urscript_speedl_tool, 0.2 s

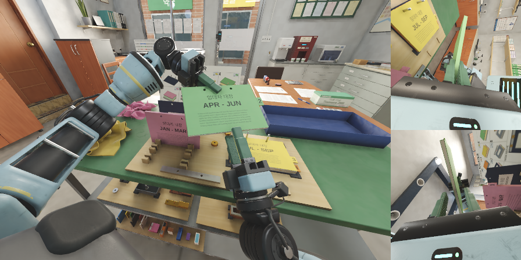R 93 196 252, -16 -50 85, -10 87 49, 40. L 59 124 374, 73 40 -56, 10 -87 -48, 8. Base. Head 32 35. Camera 378, 0 57 82, 100 0 0

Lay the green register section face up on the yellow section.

speedl(in_tool([0.005, 0.003, 0.100, -0.04, -0.01, 0.02]), a=5) # right
rq_move(163) # right
speedl(in_tool([0.000, 0.000, 0.000, 0.00, 0.00, 0.00]), a=5) # left
rq_move(255) # left
set_base([0.000, 0.000, 0.00])
set_head([0.00, 0.00])
